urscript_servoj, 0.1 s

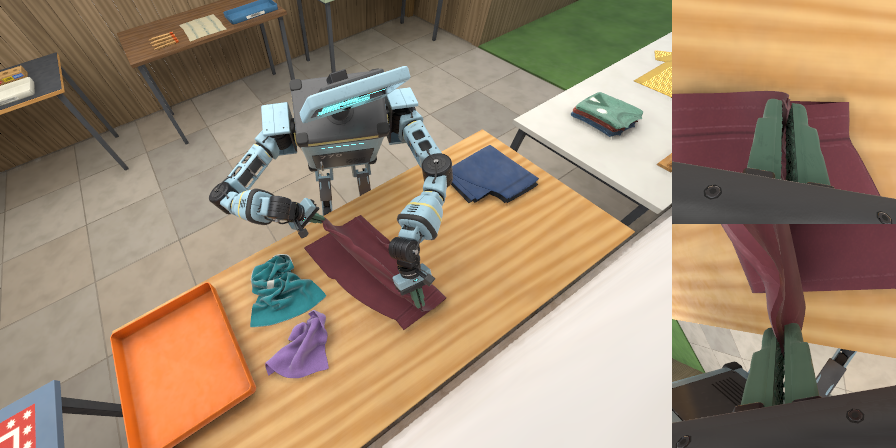R joints 102 45 -57 110 113 -89 40, 435 -121 949, -27 55 -79, 34 -71 -61, 4. L joints 127 13 -105 53 71 -67 64, 772 175 886, 52 21 -83, 30 -95 -5, 6. Torso joints 340. Base. Camera 1105 -50 1874, -57 -1 -82, 9 99 -8
servoj([1.7793, 0.7784, -0.9965, 1.9144, 1.9766, -1.5507, 0.6977]) # right
rq_move(247) # right
servoj([2.2128, 0.2233, -1.8346, 0.9185, 1.2313, -1.1699, 1.1128]) # left
rq_move(242) # left
set_torso([0.340])
set_base([0.000, 0.000, 0.0000])

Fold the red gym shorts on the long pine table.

servoj([1.8525, 0.7234, -0.9944, 1.9311, 1.9905, -1.5775, 0.7693]) # right
rq_move(255) # right
servoj([2.2333, 0.2560, -1.8324, 0.9619, 1.2348, -1.1841, 1.1152]) # left
rq_move(239) # left
